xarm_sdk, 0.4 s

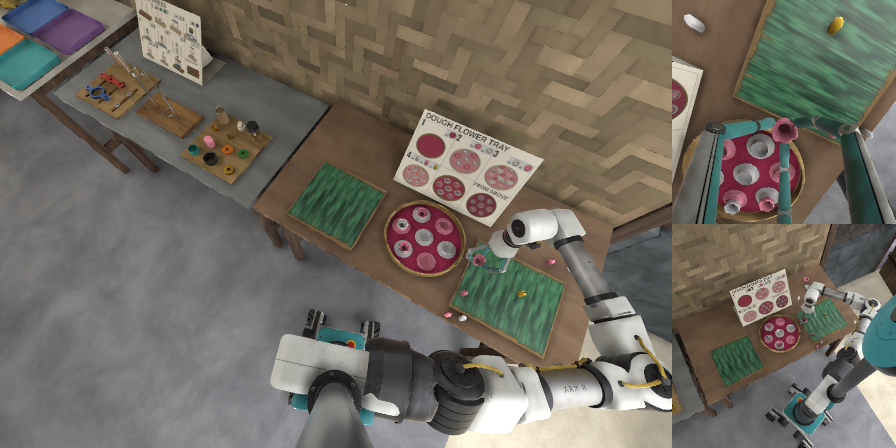R 432 -418 94, -1 0 -100, -91 40 1, 33, tips 0 -22 199, 19 12 199, -21 13 199. Base. Camera 54 0 1077, 38 8 -92, 20 -98 -1
arm.set_servo_cartesian([431.6, -417.7, 93.7, 179.6, 0.1, -113.8])
arm.set_gripper_position(163)
arm.move_thumb(0.0, -21.7, 198.7)
arm.move_index(19.2, 11.8, 199.1)
arm.move_middle(-21.3, 13.4, 199.1)
base.move(0.0, 0.0, 0.0)

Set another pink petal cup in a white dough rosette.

arm.set_servo_cartesian([478.6, -313.7, 94.2, 179.8, 0.3, -115.5])
arm.set_gripper_position(92)
arm.move_thumb(0.0, -12.6, 195.7)
arm.move_index(5.7, 5.4, 195.1)
arm.move_middle(-6.3, 4.4, 194.1)
base.move(0.0, 0.1, 0.0)
